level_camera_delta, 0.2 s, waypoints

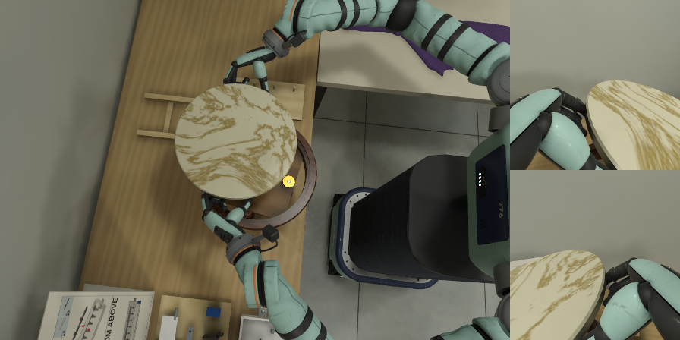R -14 730 349, -13 47 -87, -99 1 15, 52, tips 13 -7 103, 13 79 106, 6 37 62. L -46 730 145, 13 47 87, 99 -1 -15, 52, tips 13 7 102, 13 -79 106, 5 -36 63. Base. Camera 1841, 2 97 25, 100 -2 0

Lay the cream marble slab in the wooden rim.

R503496496500500500499t505501501i502499501m500499501 L505495502500501500498t506499500i502503500m500500500 B493499508
